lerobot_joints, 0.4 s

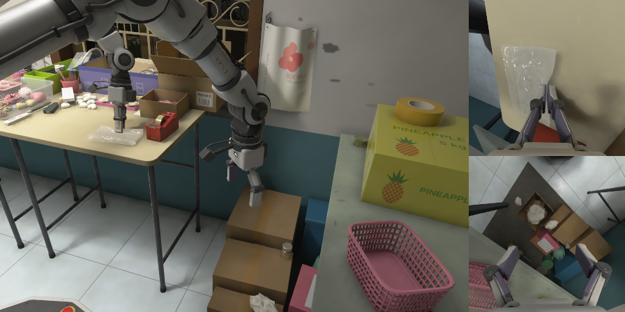R joints 118 -15 78 11 -40 5, 632 -127 784, 0 0 -100, 0 100 0, 96. L joints 129 33 107 -21 -35 -43, 448 368 766, -19 -24 -95, 59 75 -31, 2. Torso joints 565. Camera 300 -670 1253, 42 75 -50, 88 -47 4
{"right_j1.pos": 118.5, "right_j2.pos": -14.7, "right_j3.pos": 77.6, "right_j4.pos": 10.6, "right_j5.pos": -40.5, "right_j6.pos": 4.8, "right_grip.pos": 100, "left_j1.pos": 128.8, "left_j2.pos": 33.2, "left_j3.pos": 107.4, "left_j4.pos": -21.3, "left_j5.pos": -34.8, "left_j6.pos": -42.8, "left_grip.pos": 2, "t1.pos": 564.6}

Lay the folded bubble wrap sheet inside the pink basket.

{"right_j1.pos": 120.6, "right_j2.pos": -12.8, "right_j3.pos": 81.5, "right_j4.pos": 19.1, "right_j5.pos": -38.6, "right_j6.pos": -3.9, "right_grip.pos": 100, "left_j1.pos": 132.2, "left_j2.pos": 34.9, "left_j3.pos": 108.5, "left_j4.pos": -21.3, "left_j5.pos": -37.8, "left_j6.pos": -42.4, "left_grip.pos": 4, "t1.pos": 564.6}
